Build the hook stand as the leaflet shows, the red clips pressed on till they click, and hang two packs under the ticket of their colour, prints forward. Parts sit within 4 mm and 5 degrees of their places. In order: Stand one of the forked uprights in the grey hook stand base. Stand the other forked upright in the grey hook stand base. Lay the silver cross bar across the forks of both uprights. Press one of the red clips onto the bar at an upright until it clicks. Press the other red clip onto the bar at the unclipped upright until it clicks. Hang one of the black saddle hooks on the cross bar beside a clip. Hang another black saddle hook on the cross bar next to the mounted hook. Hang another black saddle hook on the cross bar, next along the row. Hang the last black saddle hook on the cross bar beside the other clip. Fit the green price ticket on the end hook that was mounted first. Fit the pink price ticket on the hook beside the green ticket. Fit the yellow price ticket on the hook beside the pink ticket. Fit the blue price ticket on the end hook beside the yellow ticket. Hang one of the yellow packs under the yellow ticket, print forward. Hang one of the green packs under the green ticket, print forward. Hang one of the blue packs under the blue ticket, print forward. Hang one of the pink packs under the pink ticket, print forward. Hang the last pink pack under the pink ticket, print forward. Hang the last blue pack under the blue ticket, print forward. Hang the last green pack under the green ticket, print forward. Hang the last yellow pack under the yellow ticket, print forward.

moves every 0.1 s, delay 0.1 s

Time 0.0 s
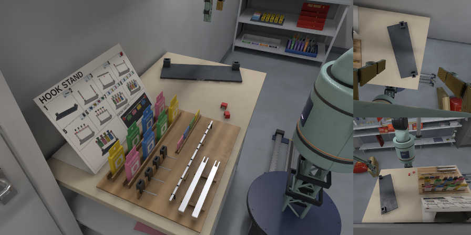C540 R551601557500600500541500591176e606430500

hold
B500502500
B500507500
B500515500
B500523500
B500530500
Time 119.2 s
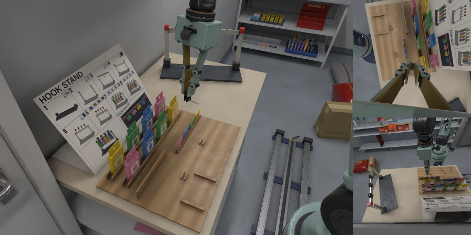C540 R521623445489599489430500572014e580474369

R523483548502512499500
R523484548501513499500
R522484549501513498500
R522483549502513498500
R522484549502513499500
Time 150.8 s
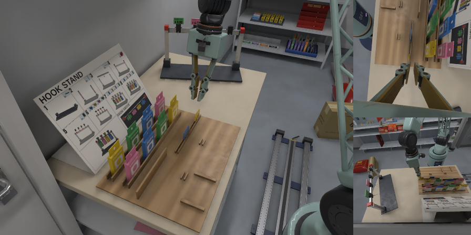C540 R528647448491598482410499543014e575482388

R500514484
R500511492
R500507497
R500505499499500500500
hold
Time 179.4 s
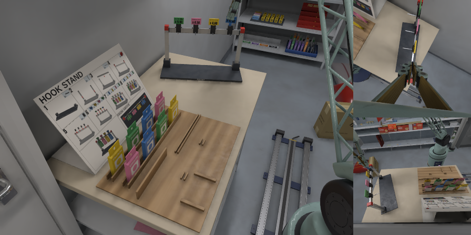C540 R571598551479598502507500600003e600509432

R502504500
R502504499
hold
R502503499
R502503499
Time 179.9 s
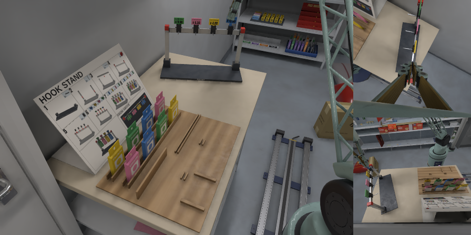C540 R571598551478598502507499600003e600508432

R502504498
R500504498
hold
R499503500
R499503500
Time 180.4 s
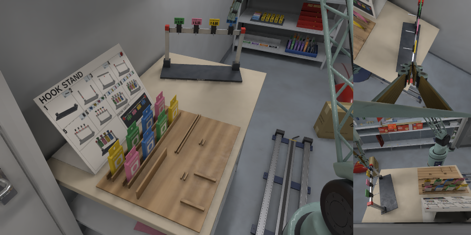C540 R571598550479598502507499600003e600507431

R498504500
R498504500
R498503500
R498503501
R499504502
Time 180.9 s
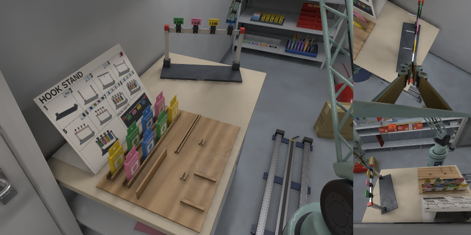C540 R571598550479598502507499600003e599508431

hold
R500503502
R500504501
R500504500500502500500
R499504499
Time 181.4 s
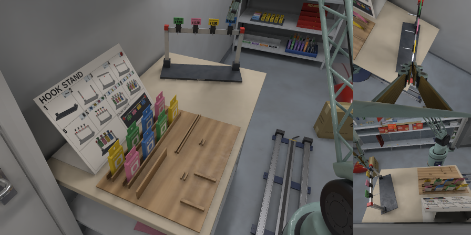C540 R571598551479598502508500600003e599508432

R499503500500499500500
R500503501500497500500
R500504501500497500500
R500504500500500500500
R500504500500503500500
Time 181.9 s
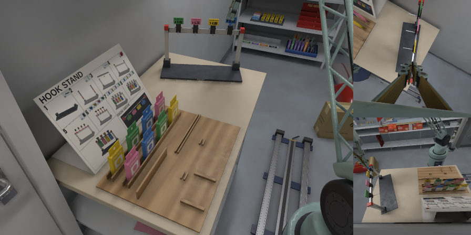C540 R571598551479598502506499600003e599508432

R500503500500503500500
R500503500500501500500
R500504500500497500500
hold
R499503500
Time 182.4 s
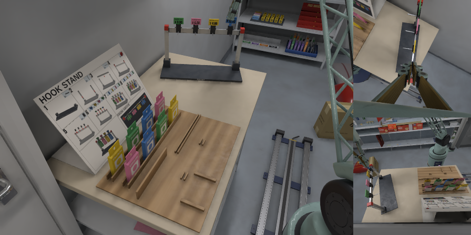C540 R571598551478598502506499600003e600508431

R499504500499502500500
R499504501499504500500
R499503501500502500500
R499504501500498500500
R499504500500496500500
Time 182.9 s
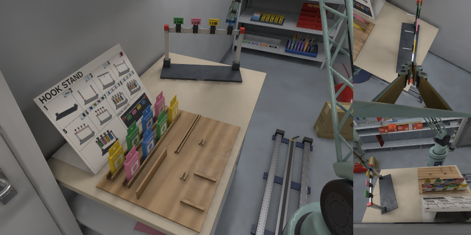C540 R571598551479598502508499600003e599508431

R499503501500498500500
R499504501500502500500
R500504501500504500500
hold
R500503500500499500500
